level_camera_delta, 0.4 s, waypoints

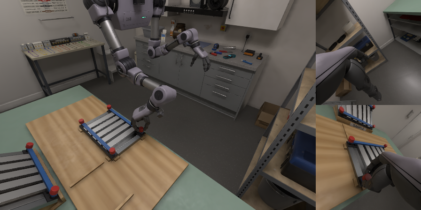R -75 562 553, 0 100 0, -100 0 -1, 18, tips 16 30 124, 22 63 125, 5 64 125, -12 43 55, -28 40 51. L 295 421 1023, 0 100 0, -75 0 66, 96, tips 15 12 123, 26 -105 124, 5 -106 125, -16 -106 122, -40 -102 103. Base. Camera 634, 1 60 80, 100 -2 0

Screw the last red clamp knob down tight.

R500500500500500500485t499511497i500494498m500491496r500500500l500500500 L500500501500500500500t500500500 B500500500
